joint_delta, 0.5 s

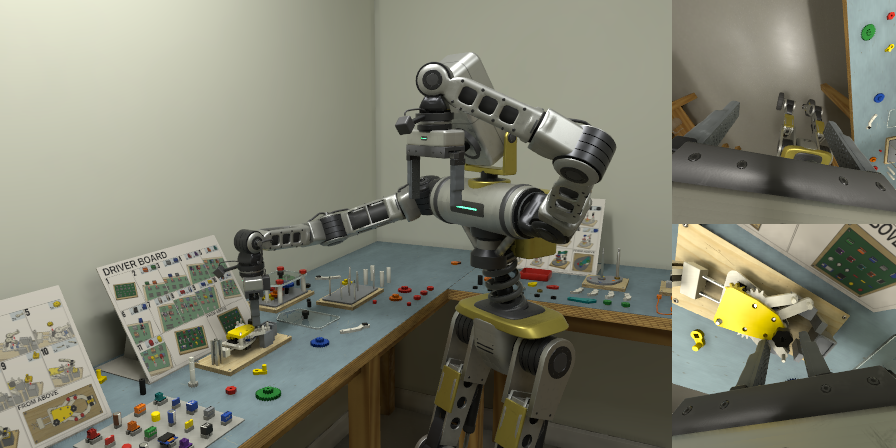R joints 62 40 -55 65 -115 96 36, 539 -333 84, -3 1 -100, -32 -95 0, 39. L joints 134 44 -96 86 -59 116 -132, 402 236 463, 0 0 -100, 0 -100 0, 110. Torso joints 447. Base. Camera 1120 1125 629, -49 -85 -19, -87 50 -2

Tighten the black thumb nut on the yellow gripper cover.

R506500486491494472381500 B500500500
